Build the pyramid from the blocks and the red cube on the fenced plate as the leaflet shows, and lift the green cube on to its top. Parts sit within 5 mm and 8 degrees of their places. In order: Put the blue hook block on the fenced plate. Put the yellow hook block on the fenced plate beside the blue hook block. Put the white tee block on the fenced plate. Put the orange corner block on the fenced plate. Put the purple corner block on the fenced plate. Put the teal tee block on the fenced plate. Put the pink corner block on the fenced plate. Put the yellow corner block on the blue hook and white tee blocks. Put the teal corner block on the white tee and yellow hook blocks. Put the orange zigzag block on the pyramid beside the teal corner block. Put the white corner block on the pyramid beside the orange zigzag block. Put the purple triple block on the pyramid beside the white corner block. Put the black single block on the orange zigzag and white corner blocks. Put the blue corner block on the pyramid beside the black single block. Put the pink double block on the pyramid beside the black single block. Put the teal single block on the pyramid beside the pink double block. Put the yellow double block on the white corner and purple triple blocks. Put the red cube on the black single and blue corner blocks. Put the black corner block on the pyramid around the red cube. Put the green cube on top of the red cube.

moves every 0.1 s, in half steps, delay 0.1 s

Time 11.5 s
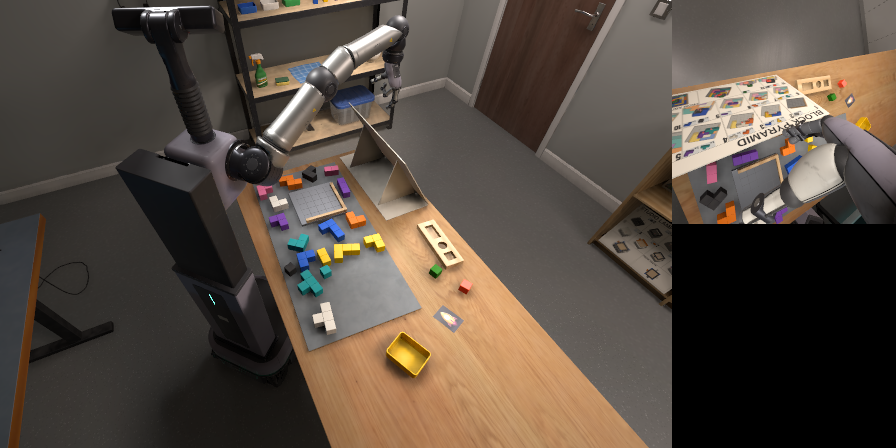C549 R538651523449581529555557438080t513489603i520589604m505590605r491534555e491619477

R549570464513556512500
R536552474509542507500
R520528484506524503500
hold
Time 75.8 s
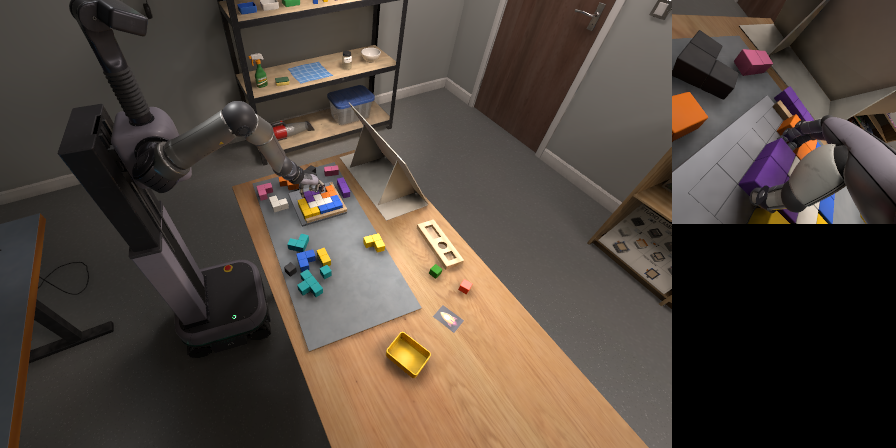C549 R475738495501600500593500537054t513506605i520572605m506572605r492536547e436629453

R498502500
hold
hold
Rt500521498i500490500m499488498
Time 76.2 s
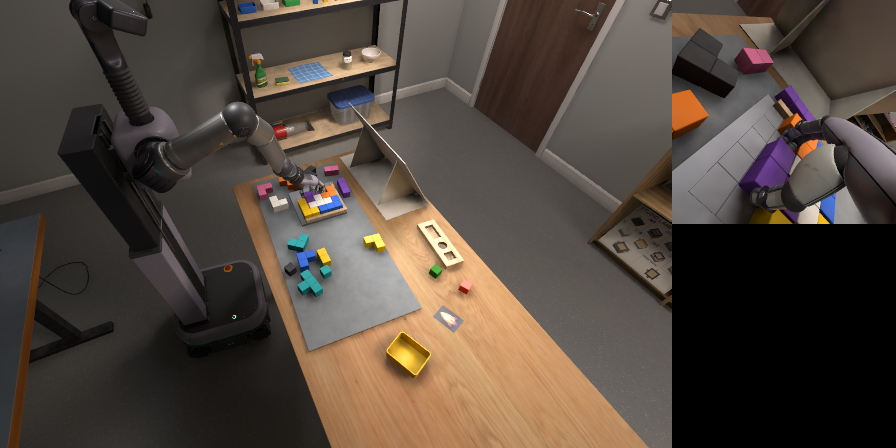C549 R475738495500600500593500537055t513505605i520573606m505573606r492536547e436629453

Rt500507500i500497500m500496500
Rt500499500i500501500m500501500
Rt500498500i500502500m500502500
Rt500497500i500503500m500503500
Rt500496500i500504500m500504500
Rt500495500i500505500m500506500r500499504
Rm500504500r500498505
R498496500r500498506
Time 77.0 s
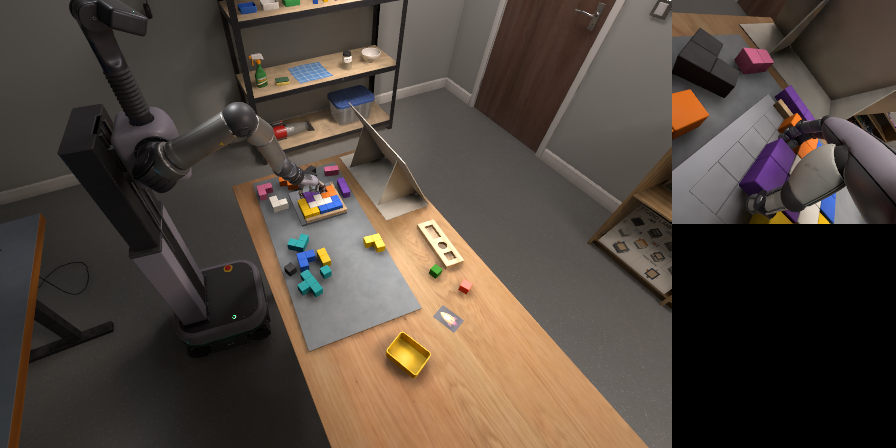C549 R474738495500600500593500537067t513499605i520579606m505579606r492535549e436629453

R498480500r500499504
R499462496500504500500t500501500r500500503
R499450476500520500500r500500502e471450508
R498450453500540500500
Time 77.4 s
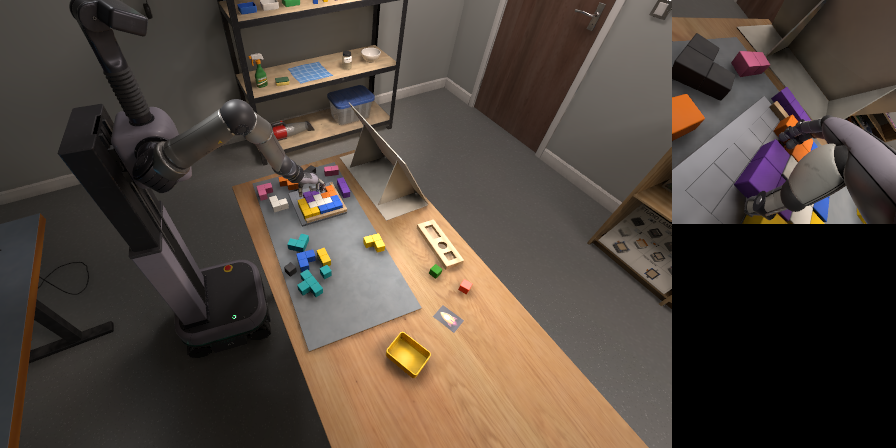C549 R474736494500600500593500536069t513498605i520580606m505580606r492534554e435627453

R497460429500562500500
R499470413500574500500
R498478405498580500500e474470513
R499482401498582500500e480478512
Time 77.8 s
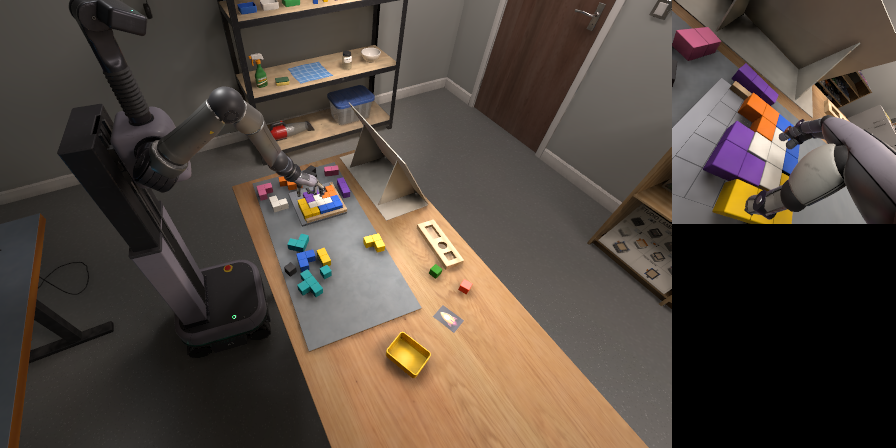C549 R475728482500600501600500502068t513499605i520580606m505580606r492534555e430619454

R498486403498582500500e485484506
R498488403500582500500
R498490403500582500500
R499490401500582500500
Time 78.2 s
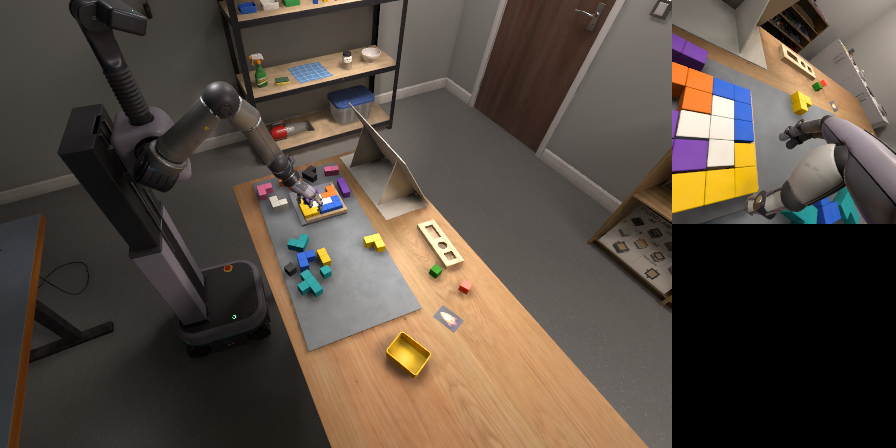C549 R475726466500600500589500455068t513499605i520580606m505580606r492534555e427616454

R499492401498582500500
R498494403498582502500
R498496403498582502500e520514452
R498498403500582502500e521518446
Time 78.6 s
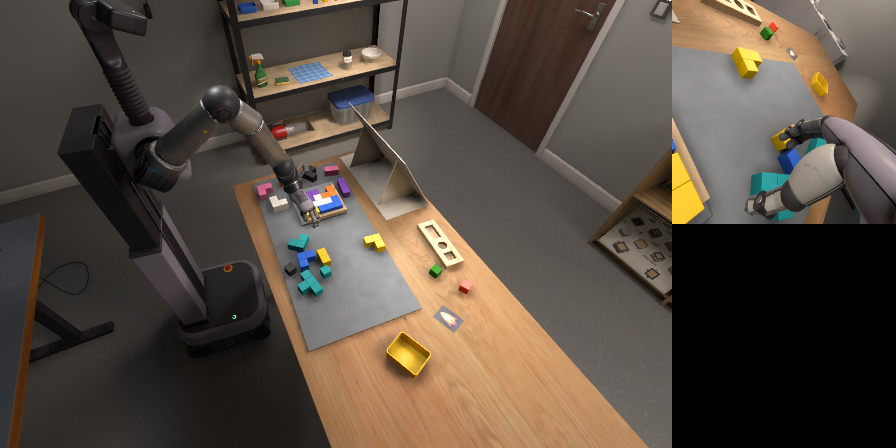C549 R475725449500600500558500419068t513499605i520580606m505580606r492534555e428616450

R498500403500582500500e521522444
R498502403500582500500e521524446
R498504403500582500500e521528444
R498506403500582500500e520532442
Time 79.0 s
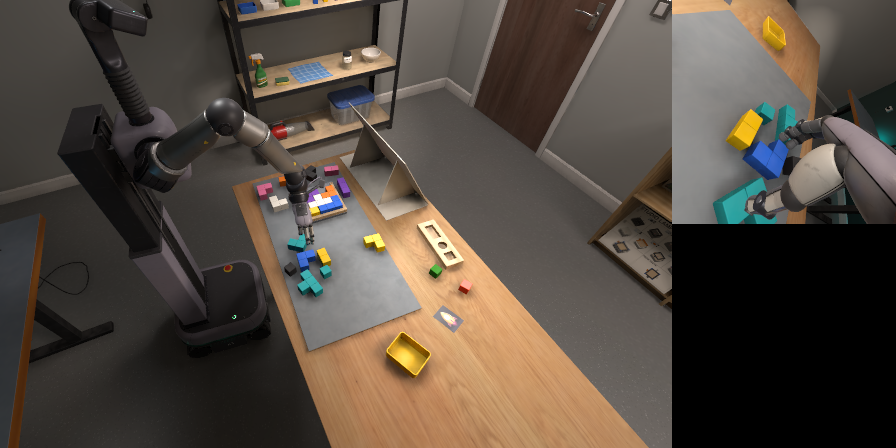C549 R475725432500600500514500401068t513499605i520580606m505580606r492534555e432619440

R498508403498582500500e518536442
R498508403498582500500e516540442
R498510403498582500500e516546442
R498512405500582500500e514550441
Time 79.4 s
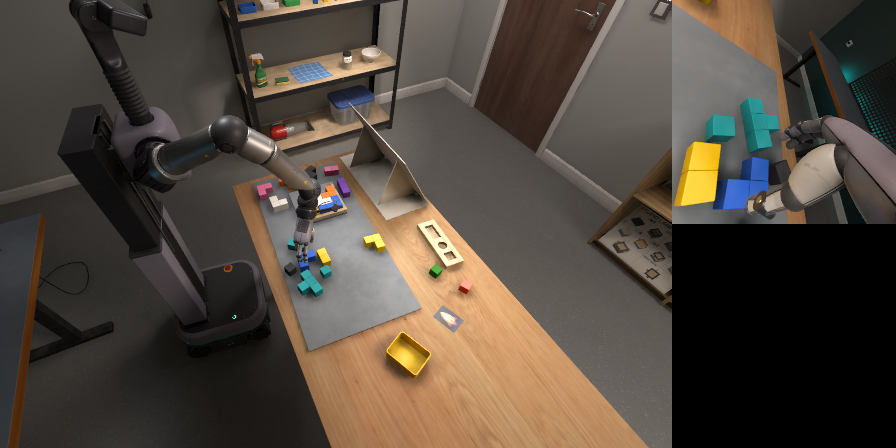C549 R476727416500600500466500406068t513499605i520580606m505580606r492534555e435625430

R498512409500576500500e511552443
R499512417500570500500e509552447
R497510433498556500500
R497508449498542500500
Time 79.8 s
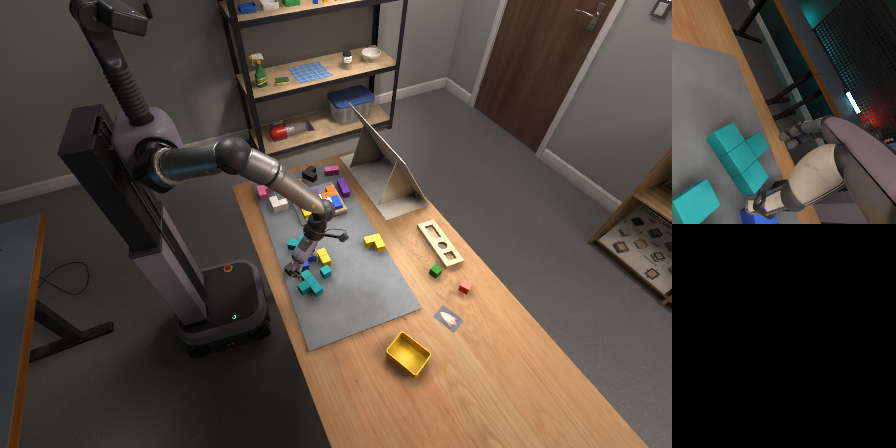C549 R476729400500600501429500430068t513499605i520580606m505580605r492534555e437633421

R498504471498526500500
hold
hold
hold
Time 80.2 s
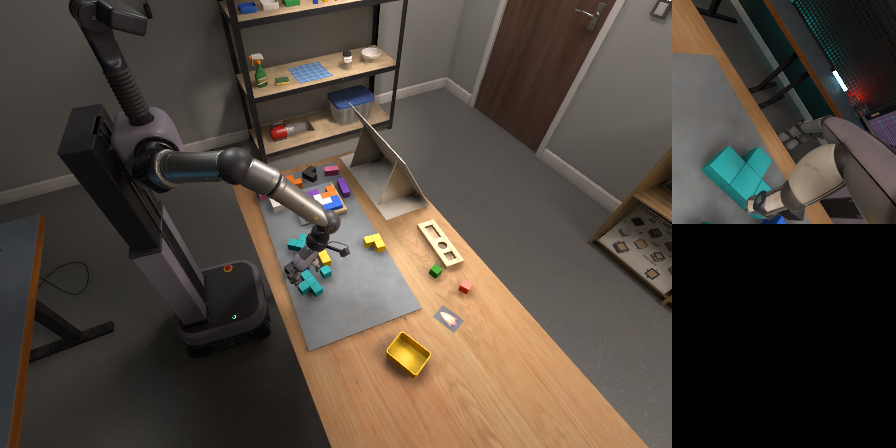C549 R476730395500600500419500442068t513499605i520580606m505580605r492534555e438638417

R498512502500498498500
R496524501
R496538501
R496542501
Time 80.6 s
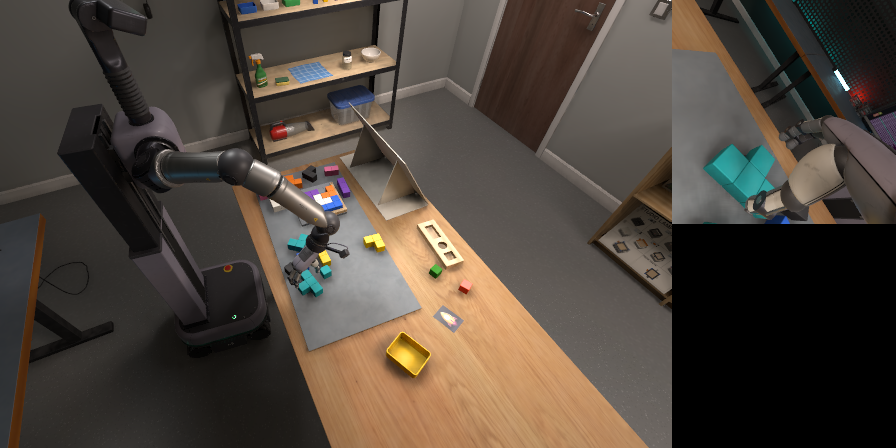C549 R475733395500600500419500441068t513499605i520580606m505580606r492534555e438639417

R498542502
R498536502
R498524502
R500514502
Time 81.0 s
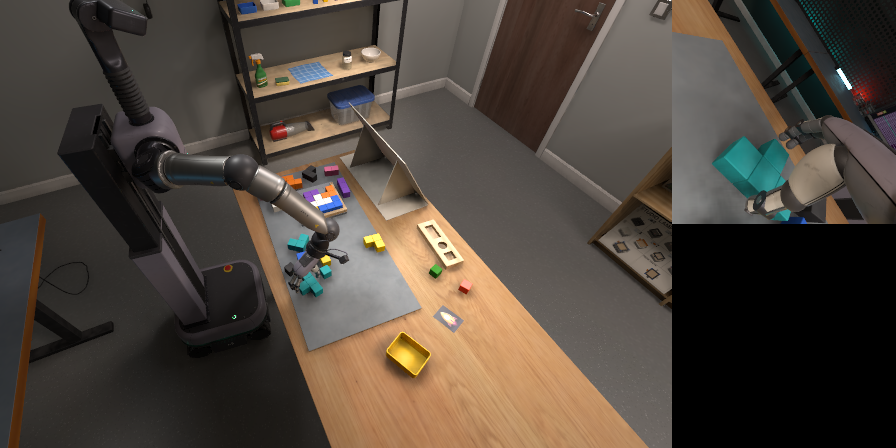C549 R475740395500600500419500441068t513499605i520580606m505580606r492534555e440644418

R500506502
hold
hold
hold
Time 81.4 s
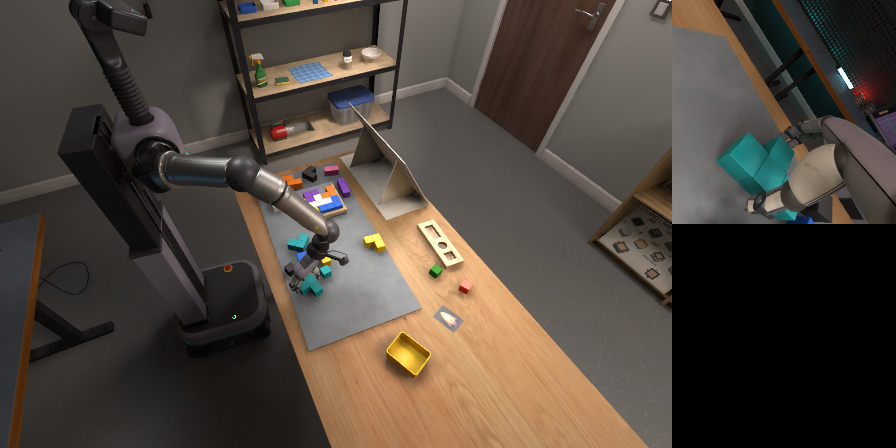C549 R476741395500600500419500441068t513499605i520580606m505580606r492534555e440646418

hold
hold
R498496500
R496496499
hold
hold
R498498502
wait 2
Rt500508500i500493500m500492500
Rt500512500i500489500m500488500
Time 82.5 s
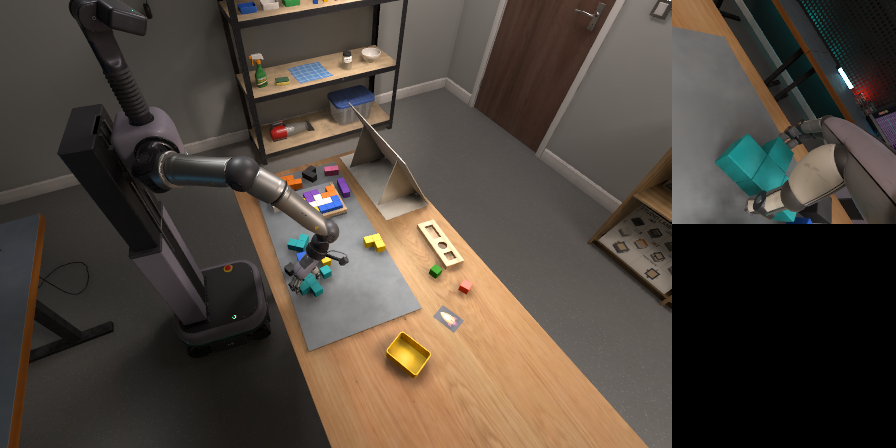C549 R475741395500600500419500441068t513499605i520580606m505580605r492534555e440646418

Rt500511500i500489500m500488500
Rt500499500i500501500m500500499
Rt500511500i499498500m500497499r500500499
Rt501522498i499493500m500492498r500500497
Rt502529496i499488499m499487498
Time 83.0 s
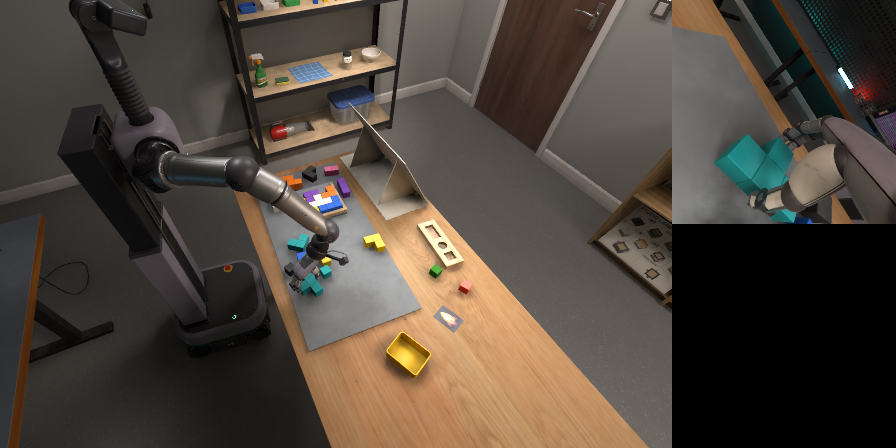C549 R475741395500600500419500441057t513504605i520573606m506573605r492534555e440646418

Ri499487499m499486498
R498486502t502528495i499485499m499484497r500500498
R498468502r500500498
R500444514500496500500m500485497r500500498e488458496
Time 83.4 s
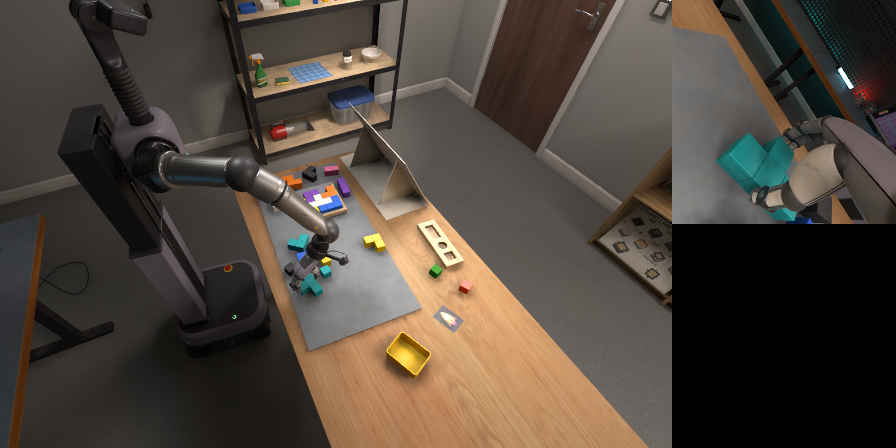C549 R475741395500600500419500441054t513506605i520573606m505573605r492534552e440645418

R501426536500488500500e485440506
R503426573500476500500t501528495r500500498e486432528
R506442610500464500500e491438553
R506460638500456500500e497452572
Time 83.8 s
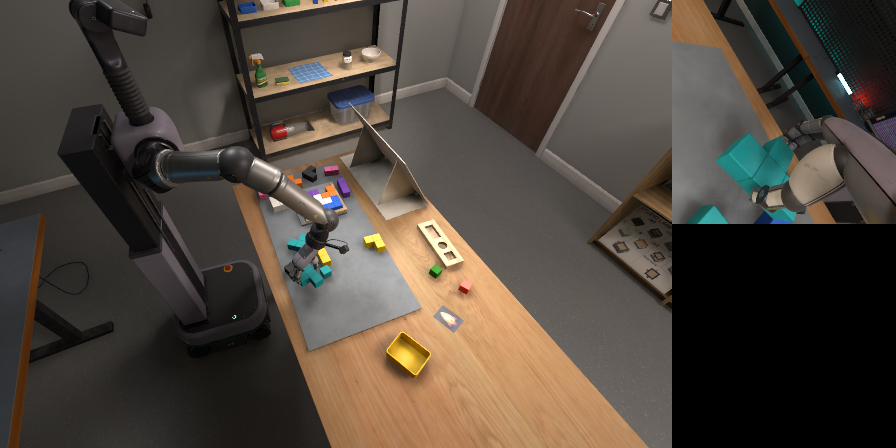C549 R476731400500600500423500436054t513507605i520573606m505573605r492534550e438637419

R509472650500450500500r500501499e500464581
R508478654500450500500e499474587
R508482652500448500500e499482589
R508486654500450500500r500501499e497492588
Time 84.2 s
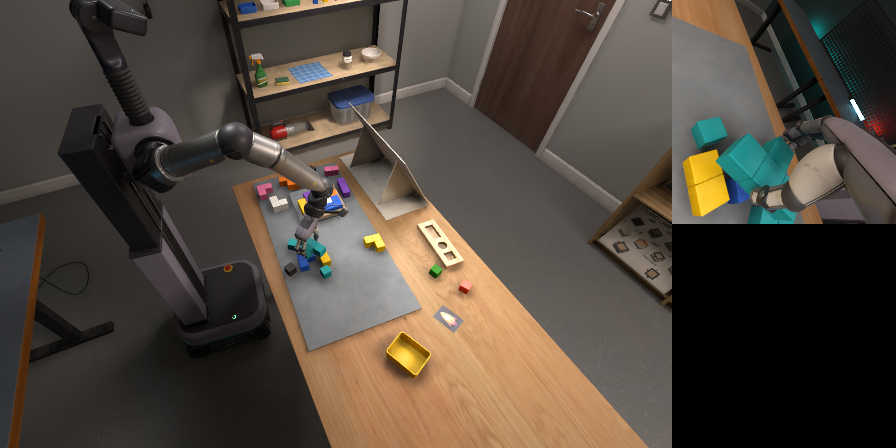C549 R477725424500600500443500418054t513507605i520573606m505573605r492535548e438629432

R508488654500448500500e495498588
R508494656500450500500e493508588
R508496656502448500500e491514588
R508500656502450500500e489522587
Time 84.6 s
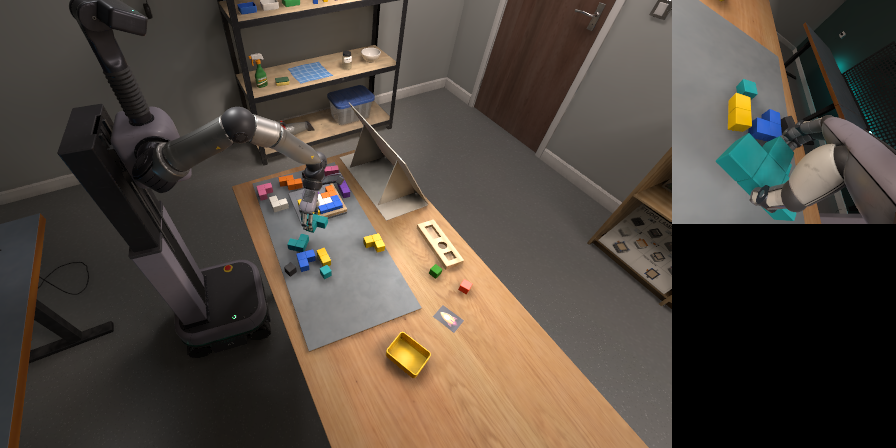C549 R479723449500600500470500405054t513507605i520573606m505573605r492536547e437628448

R508502654500448500500e487528585
R506506654500450500500
R508508654500448500500
R507510650502450500500
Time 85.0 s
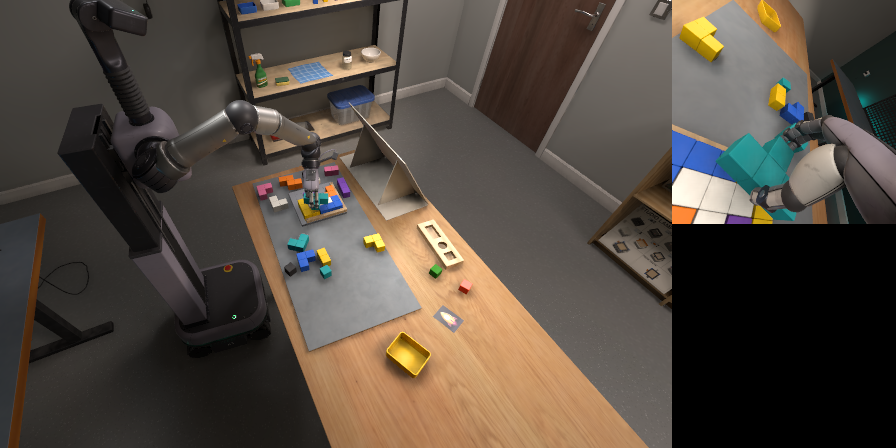C549 R480724476500600500499500400054t513507605i520573606m505573605r492536547e435633463

R508510642502452500500
R504512624502460498500e483558556
R504514595500468498500e491560539
R502512563500480498500e495546522
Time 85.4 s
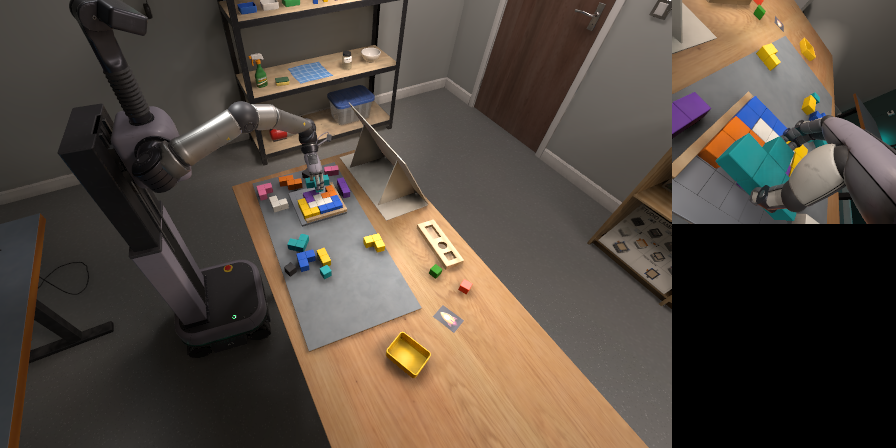C549 R481726497499600500524500403054t513507605i520573606m505573605r492536547e431643476

R502508531
hold
hold
hold
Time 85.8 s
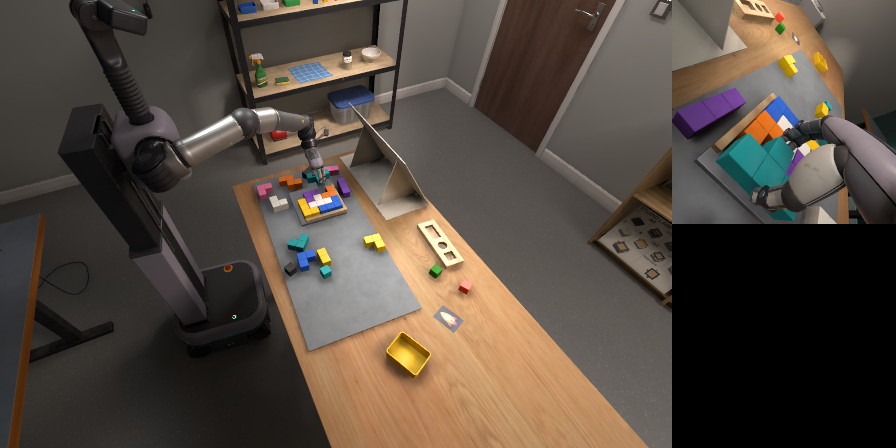C549 R482728508500600500535500406054t513507605i520573606m505573605r492536547e430649479

hold
R498496500
hold
hold
R498498498500498500500
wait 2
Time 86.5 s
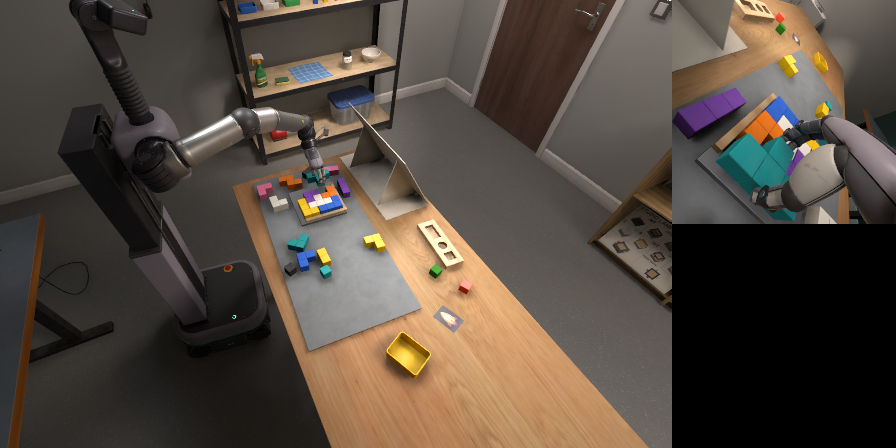C549 R482728508500600500536500407054t513507605i520573606m505573605r492536547e430649479

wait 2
R496500499
R494502497502500498500
R494508497
R496512498
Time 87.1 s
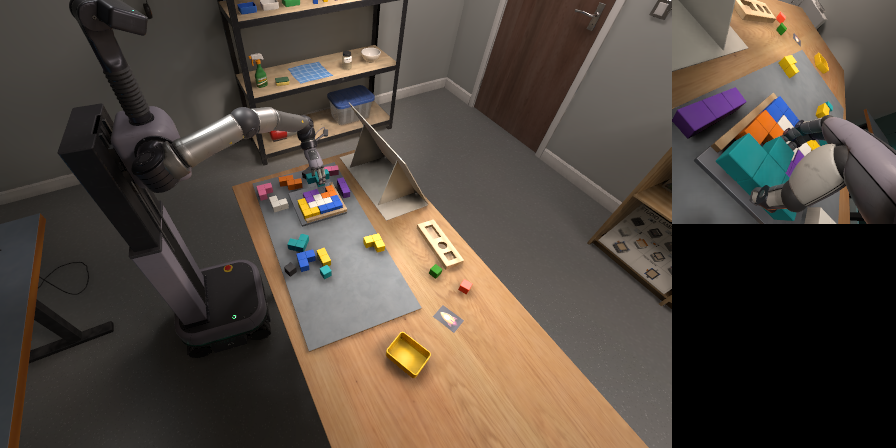C549 R482728508500600500536500407054t513507605i520573606m505573605r492536547e430648478

R498516500
R498516500
R498516502
R498514500
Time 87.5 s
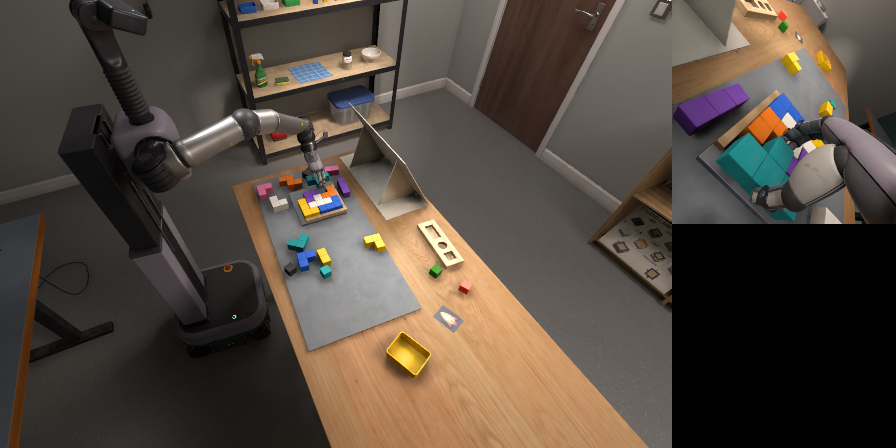C549 R482731507500600501536501407054t513507605i520573606m505573605r492536547e431649479

R498512500
R496512499
R498514500
R498516500
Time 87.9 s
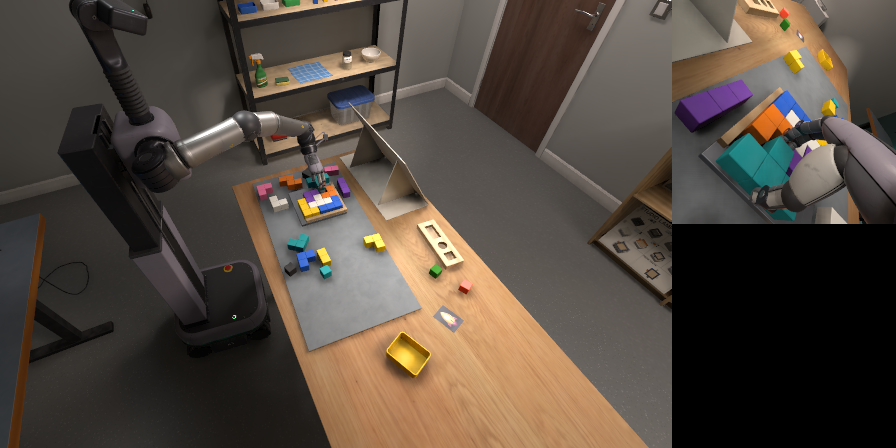C549 R481734507500600501536501407054t513507605i520573606m505573605r492536547e431651479

R498518500
R498518500
R498514502
R500506502
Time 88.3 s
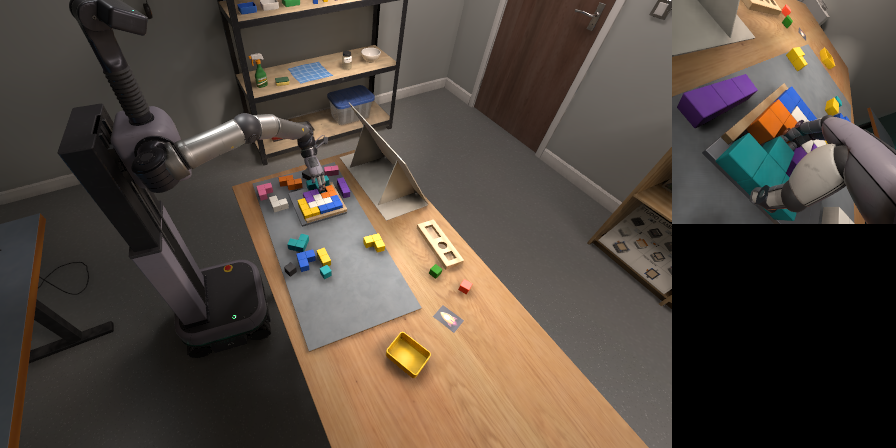C549 R481737507500600501536501407054t513507605i520573606m505573605r492536547e430654479

R500504502
R500502500
hold
hold
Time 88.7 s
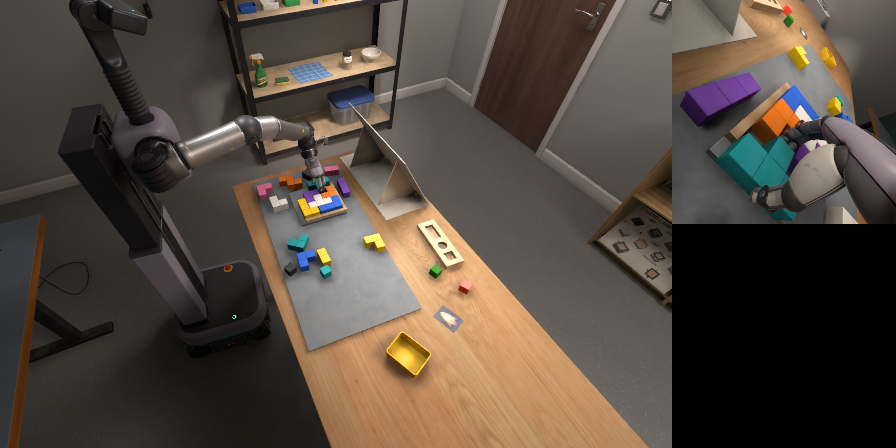C549 R482738508500600501536501407054t513507605i520573606m505573605r492536547e430656480

hold
Rt500514499i500493500m500492499
Rt501500500i500499500m500499500
Rt500499500i500502500m500502500
Rt500498500i500503500m500503500
Rt500498500i500504500m500504500
Rt500495500i500505500m500505500r500499502
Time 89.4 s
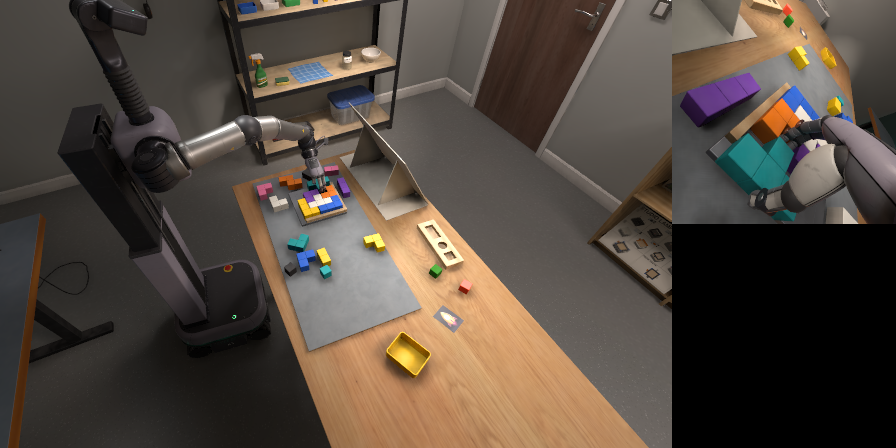C549 R482738508500600501536501407059t513503605i520575606m505575605r492536547e430656480

Rt500496500i500502500m500503500r500499504
Rt500498500i500501500r500498505
R498498502496500499500r500499505
R498494504488500496500r500500504e497524508
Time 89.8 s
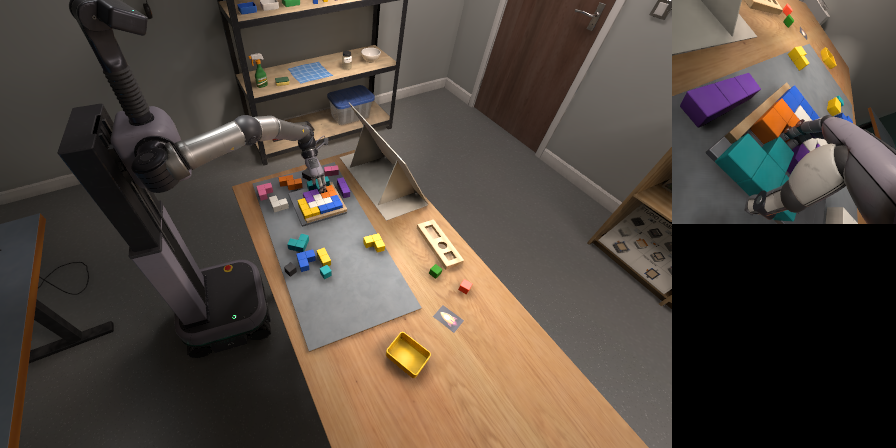C549 R482738508500600501536501407067t513499604i520578606m505579605r492534552e430656480

R497492506479500491500
R497490506473500488500e483550520
R497490506471500488500r500500501e476560527
R495490505471500488500e473566525
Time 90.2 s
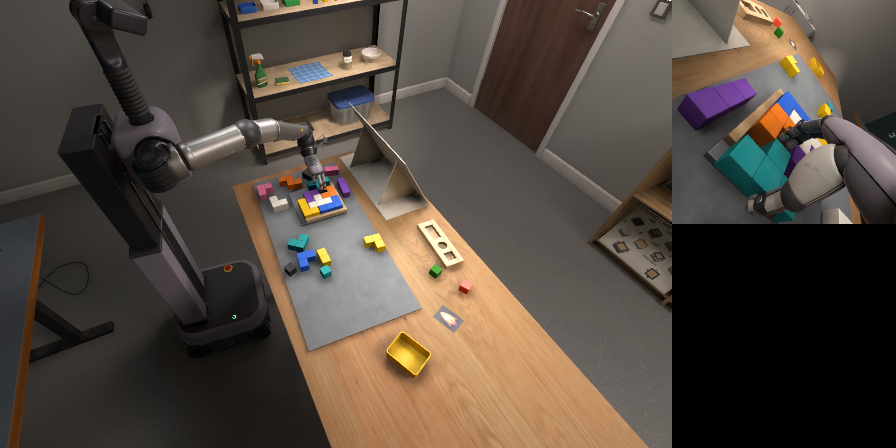C549 R482737508505599489536488407067t513499605i520579606m505579605r492534555e429661482

R498492500477500491500e477556519
R501494490
R507498479
R508498471
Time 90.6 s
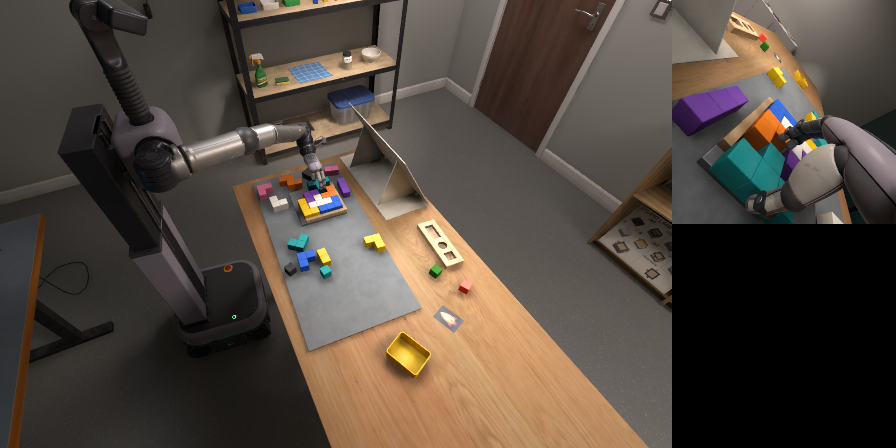C549 R482736507509597478535476410067t513499605i520579606m505579605r492534555e425670485

R508498471
R507498477
R504498484
R503498490
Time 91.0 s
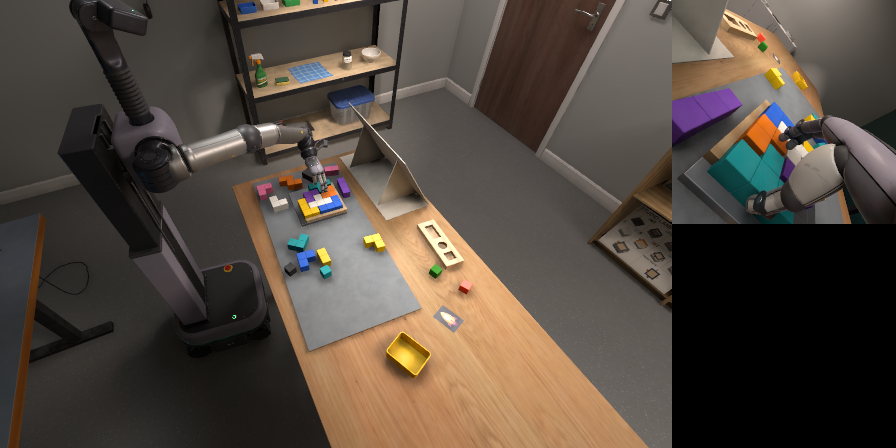C549 R484736503510597477535475410067t513499604i520579606m505579605r492534555e428665482

R501498494
hold
hold
hold
R498494502t500499500i500501500m500501500
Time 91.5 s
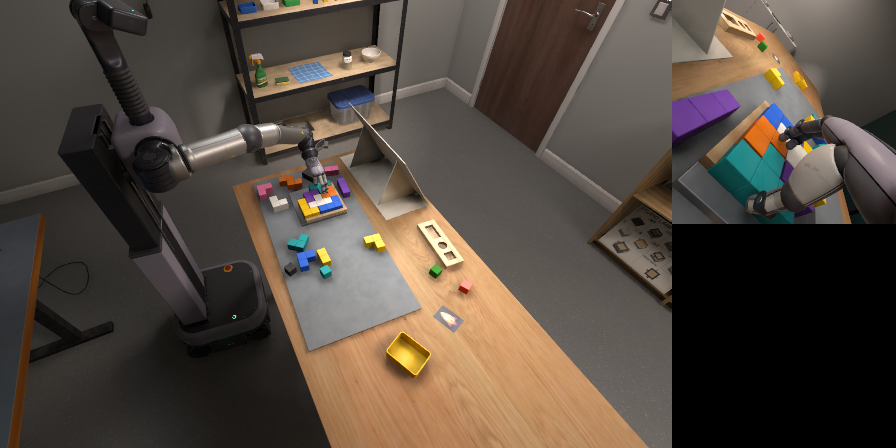C549 R484736502509597477535476410067t513499604i520579606m505579605r492534555e429664481

R496486503
R493470505500498500500i500501500
R492458503500492500500m500501500
R482458502502474500500
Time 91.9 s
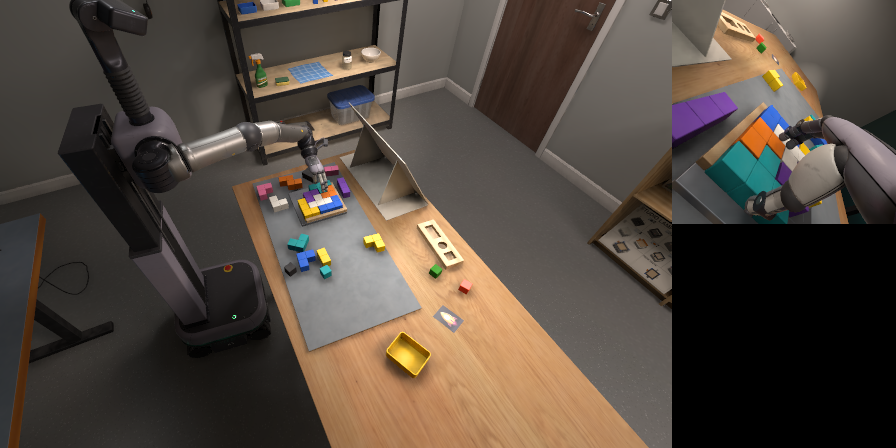C549 R484733502510597477536476410069t513498604i520580606m505580605r492534555e429662481

R468466500504454502500
R454476498504436502500e502382466
R446484499503426504500e497392463
R444488499503422504500
